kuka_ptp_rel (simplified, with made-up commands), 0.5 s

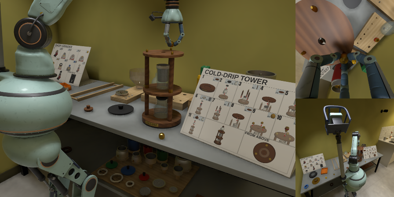R joints 47 28 77 4 69 -48, 384 -411 357, -1 -3 -100, 100 0 -1, 17, tips 0 -19 144, 14 7 143, -13 7 143. Torso joints 280. Base. Camera -578 -904 473, 79 51 -34, 54 -84 0

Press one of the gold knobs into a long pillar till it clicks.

PTP_REL {A1 -0.16, A2 0.21, A3 0.73, A4 0.01, A5 -0.96, A6 0.09}
GRIP(2.1)
